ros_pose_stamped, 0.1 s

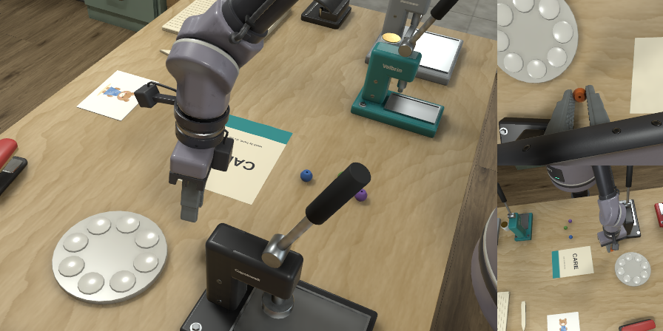R 297 514 69, 5 9 -99, 87 -50 0, 20. Camera -228 631 655, 68 -26 -68, -33 -94 4
pose: {position: {x: 0.2969, y: 0.5138, z: 0.0695}, orientation: {x: -0.865, y: -0.500, z: -0.043, w: 0.027}}
gripper: {position: 0.0200}

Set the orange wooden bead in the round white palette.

pose: {position: {x: 0.2966, y: 0.5659, z: 0.0652}, orientation: {x: -0.851, y: -0.522, z: -0.048, w: 0.030}}
gripper: {position: 0.0001}
